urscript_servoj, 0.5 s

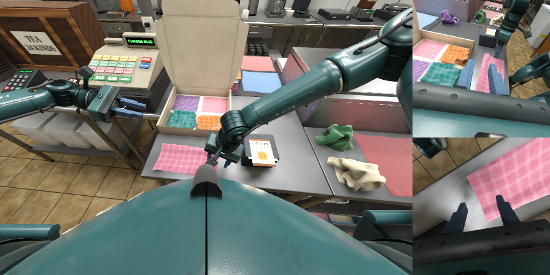R joints 106 19 -128 119 -98 48 -59, 350 -42 43, 7 13 -99, 35 93 15, 56. L joints 89 70 -104 95 -16 61 -102, 446 213 200, 1 -94 -33, -100 2 -8, 28. Torso joints 437. Base. Head 0 52. Camera 105 0 497, 62 0 -79, 0 -100 0
servoj([1.8517, 0.3310, -2.2261, 2.0842, -1.7148, 0.8375, -1.0345]) # right
rq_move(126) # right
servoj([1.5585, 1.2275, -1.8195, 1.6614, -0.2721, 1.0699, -1.7778]) # left
rq_move(190) # left
set_torso([0.437])
set_base([0.000, 0.000, 0.0000])
set_head([0.0006, 0.9077])

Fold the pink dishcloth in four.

servoj([1.8259, 0.2739, -2.2172, 1.9755, -1.5690, 0.8937, -1.3802]) # right
servoj([1.4163, 1.0915, -1.7219, 1.4360, 0.0344, 1.3126, -1.8814]) # left
set_head([-0.0023, 0.9061])
